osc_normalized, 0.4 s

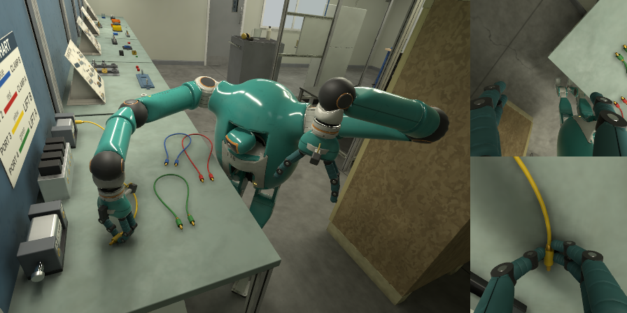R 624 -162 17, 1 0 -100, -13 99 0, 8, tips 0 -13 145, 12 12 146, -12 13 147. L 398 269 244, 0 0 -100, 0 -100 0, 126, tips 0 75 145, 12 -74 147, -12 -74 147. Base. Camera 963 285 629, -79 -31 -53, -43 90 12

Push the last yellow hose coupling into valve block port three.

[-0.032, -0.050, 0.192, 0.000, 0.001, -0.021, 1.00, 0.000, 0.000, 0.000, 0.000, 0.000, 0.000, 0.000, 0.000, 0.000, 0.000, 0.000, 0.000, 0.000, 0.000, 0.000, -1.00, 0.000, 0.000, 0.000, 0.000, 0.000, 0.000, 0.000, 0.000, 0.000, 0.000, 0.000, 0.000]
